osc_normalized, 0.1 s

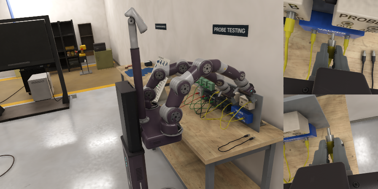R 643 -159 282, 55 0 -84, 0 -100 0, 13. L 636 8 208, 54 1 -84, 0 -100 -1, 13. Base. Camera -347 -1167 867, 23 91 -35, 95 -29 -10

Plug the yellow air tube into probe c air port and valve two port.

[0.004, 0.002, -0.003, 0.002, 0.001, 0.014, 1.00, 0.000, 0.000, -0.071, 0.000, 0.000, 0.000, 0.99, 0.000, 0.000, 0.000]
